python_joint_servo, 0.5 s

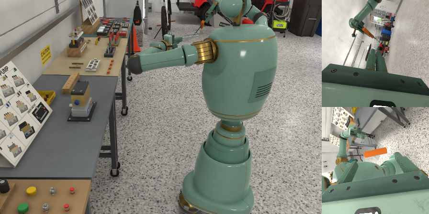R joints 113 55 -73 88 -75 107 -25, 477 -195 1227, -9 76 -65, 58 -49 -65, 101. L joints 76 60 -76 122 -1 26 -24, 444 59 1119, 15 -98 12, 2 -12 -99, 5. Torso joints 289. Base. Camera -815 1160 1567, 69 -53 -49, -59 -80 4
right.servo_j([1.971, 0.952, -1.280, 1.533, -1.302, 1.864, -0.441])
right.gripper.move(0.101)
left.servo_j([1.319, 1.054, -1.334, 2.126, -0.026, 0.456, -0.423])
left.gripper.move(0.005)
torso.move(0.289)
base.move(0.000, 0.000, 0.000)

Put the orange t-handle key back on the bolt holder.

left.servo_j([1.310, 1.052, -1.327, 2.125, -0.022, 0.459, -0.430])
left.gripper.move(0.000)
base.move(0.006, 0.002, 0.029)
